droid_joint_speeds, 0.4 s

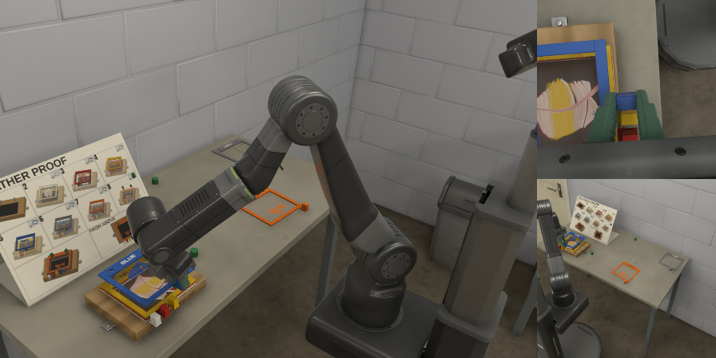R joints -53 40 85 -12 71 149, 416 299 100, -1 -33 -94, -100 1 0, 19. Torso joints 455. Base. Camera -179 876 863, 47 -72 -51, -82 -57 6

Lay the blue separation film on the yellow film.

[0.01, 0.00, 0.01, 0.00, -0.01, 0.00, 1.00, 0.000, 0.000, 0.000, 0.000]
